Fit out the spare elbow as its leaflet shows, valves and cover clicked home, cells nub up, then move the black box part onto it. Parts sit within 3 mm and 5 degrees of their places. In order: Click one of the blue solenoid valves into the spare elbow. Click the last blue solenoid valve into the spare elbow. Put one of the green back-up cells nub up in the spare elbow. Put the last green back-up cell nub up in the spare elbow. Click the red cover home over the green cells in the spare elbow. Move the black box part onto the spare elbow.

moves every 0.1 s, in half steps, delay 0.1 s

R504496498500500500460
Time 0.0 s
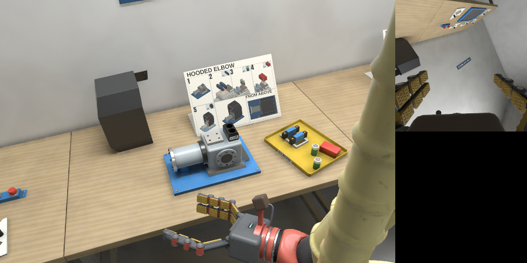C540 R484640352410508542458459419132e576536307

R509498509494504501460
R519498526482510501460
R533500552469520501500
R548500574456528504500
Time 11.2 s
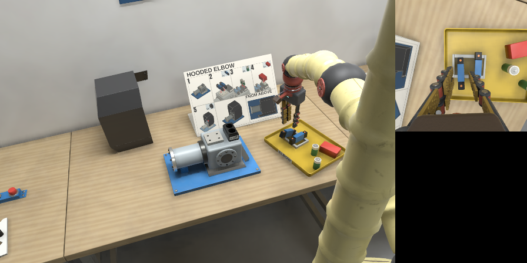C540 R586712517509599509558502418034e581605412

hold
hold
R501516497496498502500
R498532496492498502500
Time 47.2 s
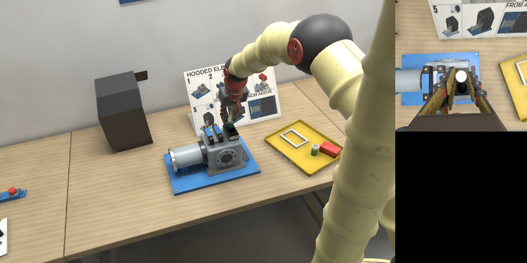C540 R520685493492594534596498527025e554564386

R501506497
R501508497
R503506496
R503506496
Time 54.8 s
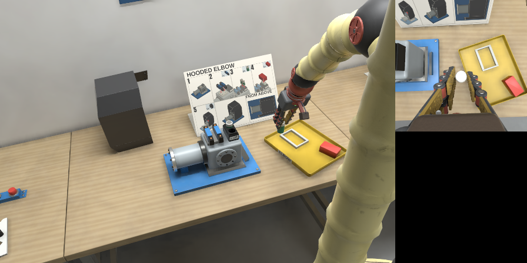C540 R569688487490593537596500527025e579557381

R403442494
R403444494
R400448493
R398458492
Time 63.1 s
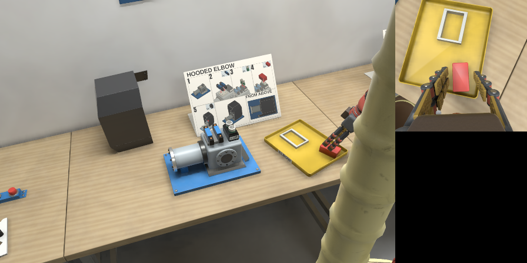C540 R622720489472592527570500572056e615588395

R499530498
R498524496
R498512496
R498502496
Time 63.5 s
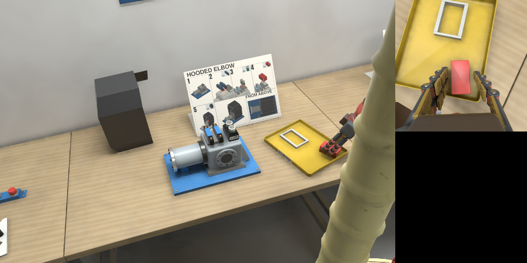C540 R622727489472592527570500572056e615593397

hold
R500498496500500500476
hold
R499496498
hold
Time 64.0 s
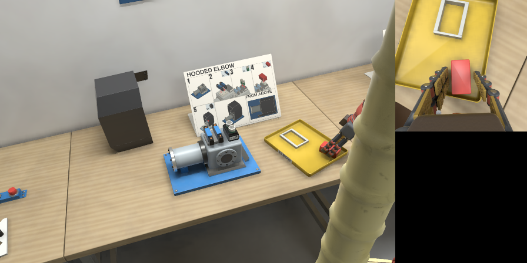C540 R622727489472592527570500572056e615594397

R499496498
hold
hold
hold
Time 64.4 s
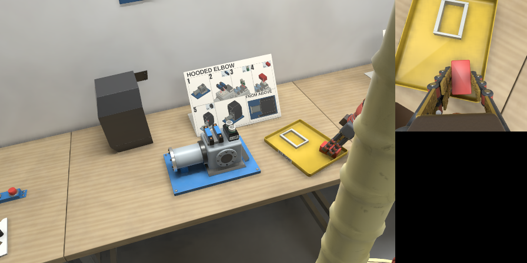C540 R622727489472592527570500572041e615594397

hold
hold
R499476498
R496452497
R478426498
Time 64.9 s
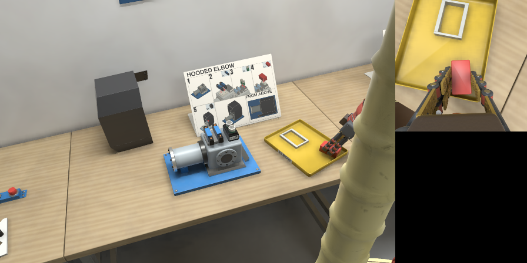C540 R622727489472592527570500572040e615593396

R452418497500502500500
R428418498500508500500
R412426498500512500500
R401436498498514501500
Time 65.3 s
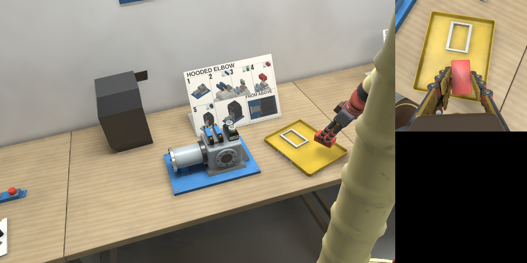C540 R612710489474592529573499569040e609581393

R396442498498516501500
R396446498498518501500
R396446498500518500500
R398448497501516502500
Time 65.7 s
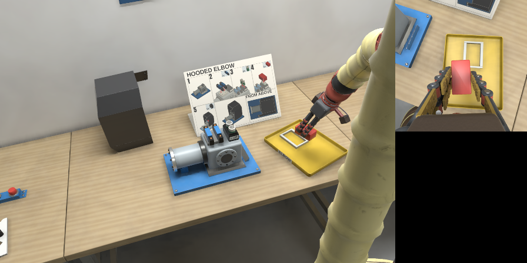C540 R591699489478592531580500560040e597569389

R397448495501516502500
R397450495499516503500
R395450496498516501500
R396450498498516501500
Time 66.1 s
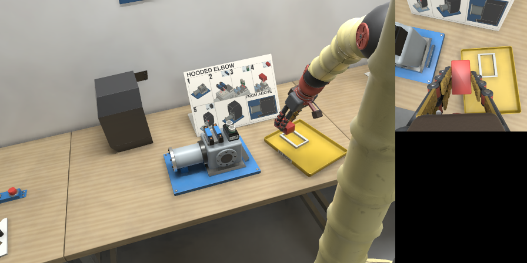C540 R570690489481592534587500550040e584561385

R397450495499518503500
R397448495501518502500
R397450495501518502500
R394456494500516500500
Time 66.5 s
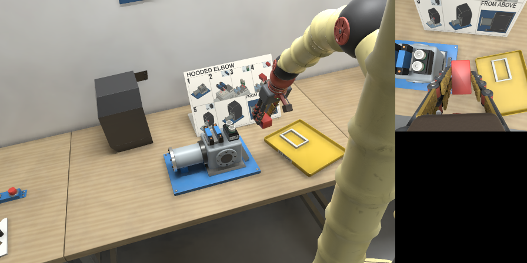C540 R551682489485592535592500540040e573556381

R392462495499516503500
R397478495499514503500
R409496496499510503500
R438518495
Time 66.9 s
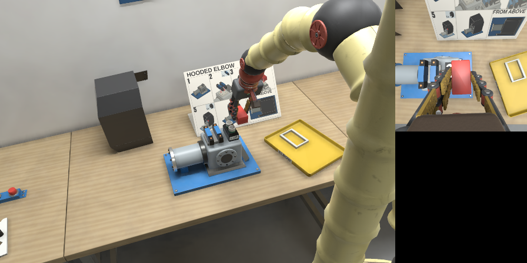C540 R529674489489592537596500529040e562554379

R469524497
R494518497501500502500
hold
R503494496
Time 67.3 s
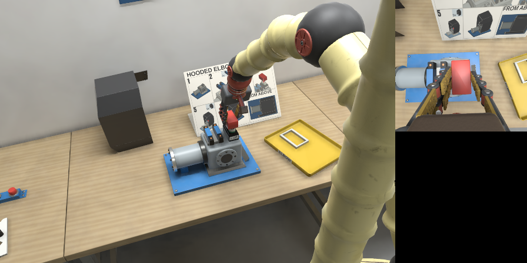C540 R521679489489592537596500527040e557558381

hold
hold
R502498499
R506500503498502501500
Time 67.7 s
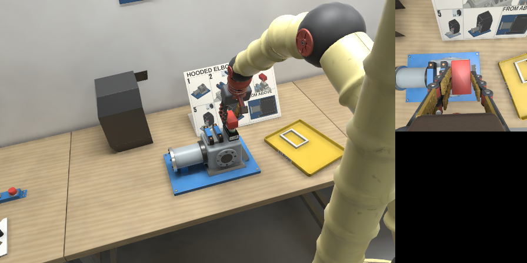C540 R520679489489592537596500527040e557558381

R507502505496502502500
R506504503494500506500
R506508499493500508500
R506506499495500507500
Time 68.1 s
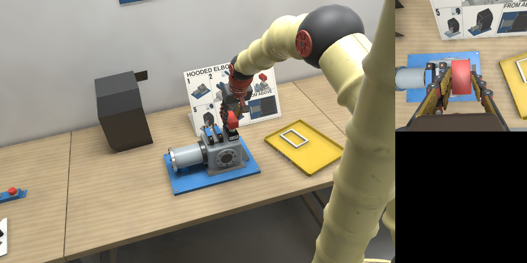C540 R521681490487593534596503527040e557559382

R504506500495500507500
R504506500496500505500
R504508498
R503508496498500501500
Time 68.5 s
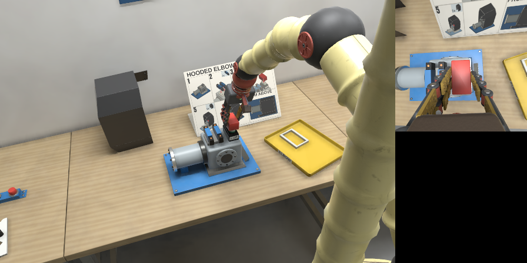C540 R522683491484594531596508526040e559561385

R503508496
R503508496
R503506496
R502502495
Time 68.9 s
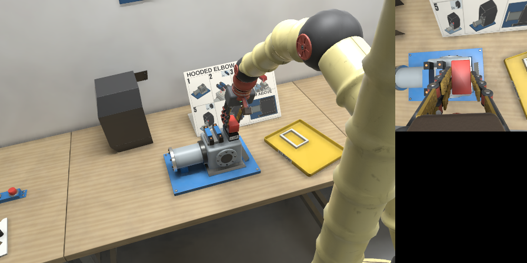C540 R522685491483594530596509526040e559563386

R499498494
R498496492
R500498491502500499500
R500498491506500494500
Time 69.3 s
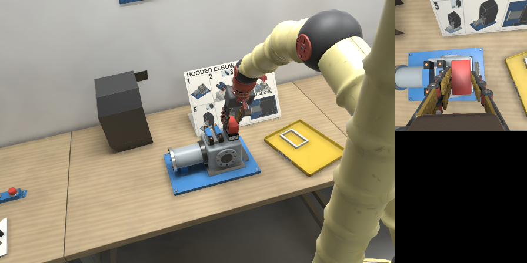C540 R521686490483594530596509526040e558563386

R498500492509500491500
R497500490509500488500
R498502492509500491500
R499504494506500494500
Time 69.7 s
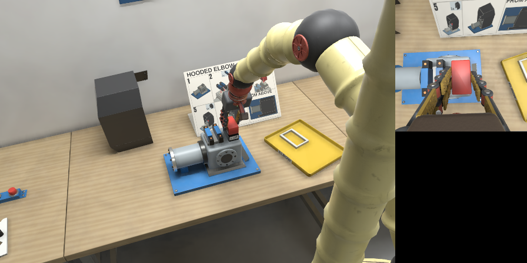C540 R521686489490592537596500526040e556562383

R503506496
R504508498
R504508498
R503510496
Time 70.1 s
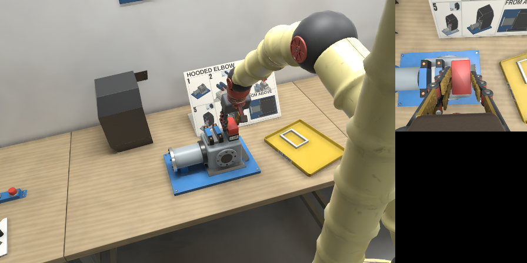C540 R521687489491592538596498526040e555562383

R502512495
hold
hold
R502504495
R500498496
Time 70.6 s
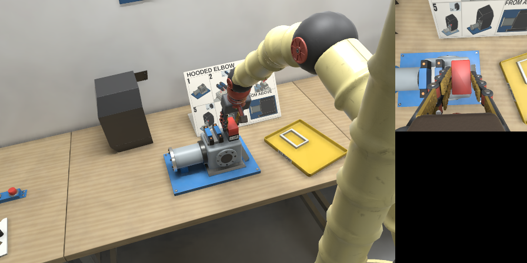C540 R521687489491592539596498526040e555563383

R500494496
hold
hold
R500496496500500500515
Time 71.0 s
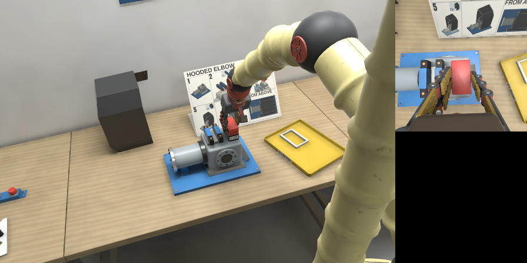C540 R521687489491592538596498526040e555562383

R500498496500500500512
hold
hold
hold
R501498497
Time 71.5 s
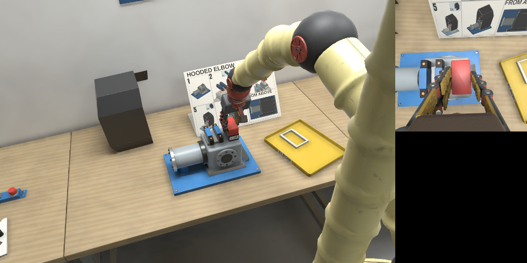C540 R521688489491592539596498526042e555562383

hold
hold
hold
hold
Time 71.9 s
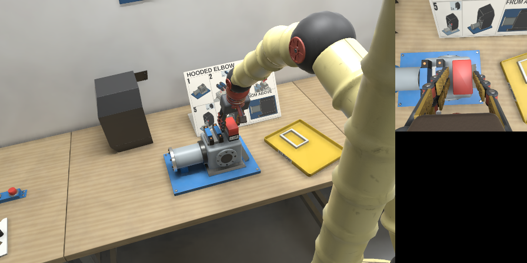C540 R520688489491592538596498526052e555562383

hold
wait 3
R504494495
hold
hold
